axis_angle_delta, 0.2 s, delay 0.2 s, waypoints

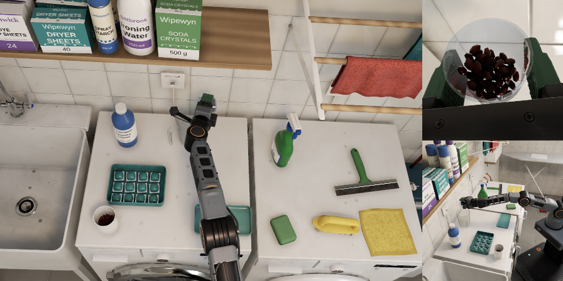R 694 -490 200, 54 -79 -29, 16 -25 96, 60. Camera 111 153 1424, 33 -39 -86, -69 -72 6

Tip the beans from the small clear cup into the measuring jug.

position: 0.3 0.3 0.0; rotation: -0.70 0.67 0.25 4.9; gripper: 5.7
